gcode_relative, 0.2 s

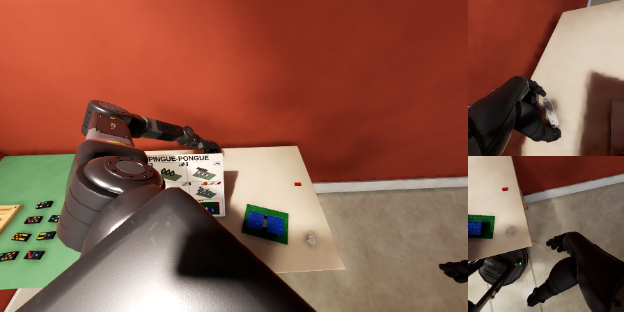R 332 -328 309, -57 29 -77, 81 8 -57, 96, tips 15 -12 123, 21 106 124, 4 106 125, -13 107 122, -28 104 102. L 377 467 31, -10 -26 -96, -99 14 6, 48, tips 15 -4 125, 15 -91 126, 6 -44 74, -10 -40 66, -21 -39 60. Base. Head 40 52. Camera 48 49 722, 47 39 -79, 64 -77 0

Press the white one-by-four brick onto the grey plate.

T2 G91 G1 X-0.4 Y0.0 Z-5.8 A0.1 B-0.4 C-0.1 S51.4
